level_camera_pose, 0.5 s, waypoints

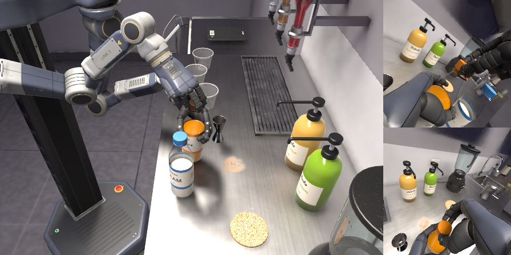R 6 514 667, 29 94 16, 56 -3 -83, 27, tips 16 25 124, 23 68 125, 5 67 124, -10 40 62, -21 39 56. L -6 611 644, -19 26 -95, -98 1 20, 43, tips 16 -25 123, 21 -94 127, 4 -72 124, -13 -82 122, -28 -86 110. Camera 749, 0 67 74, 100 0 0
R501628417529594516556497417027t500500500i500500500m500500500r500500500l500500500 L499653411481526405402501520043t500500500i500500500m500500500r500500500l500500500

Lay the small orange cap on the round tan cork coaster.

R502628417505594534600496497012t502529490i498483495m501485495r500500496l500501496 L499653411481526405402501520028t500482496i501507501m500505498l503505501
